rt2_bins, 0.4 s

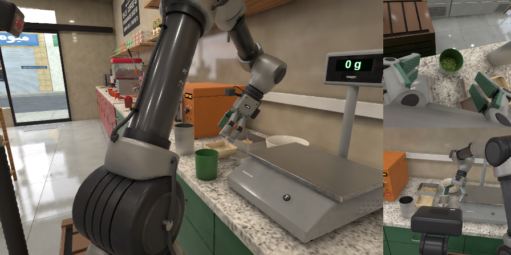R 629 225 1044, -49 26 -83, 49 87 -2, 112. Camera 215 -398 1255, 41 88 -25, 90 -43 -1

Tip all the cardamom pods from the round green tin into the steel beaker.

0 123 136 112 129 130 126 0
